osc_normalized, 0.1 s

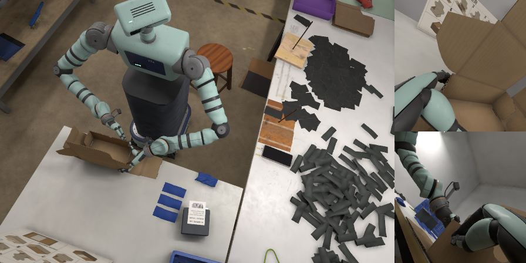R 435 -10 807, 47 70 -54, 30 45 84, 0, tips 12 36 104, 14 42 105, 4 39 104. L 521 24 819, -2 -97 -24, -97 -4 24, 81, tips 13 31 89, 18 -110 90, 3 -111 91. Base. Camera 819 379 1992, -42 -4 -91, -30 95 10

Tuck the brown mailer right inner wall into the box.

[-0.001, -0.001, -0.002, 0.000, 0.000, 0.000, 1.00, 0.000, 0.000, 0.000, 0.000, 0.000, 0.000, 0.000, 0.000, 0.000, -0.003, -0.001, -0.001, 0.005, -0.002, 0.000, -1.00, 0.000, 0.000, 0.000, 0.000, 0.000, 0.000, 0.000, 0.000, 0.000, 0.000, 0.000, 0.000]
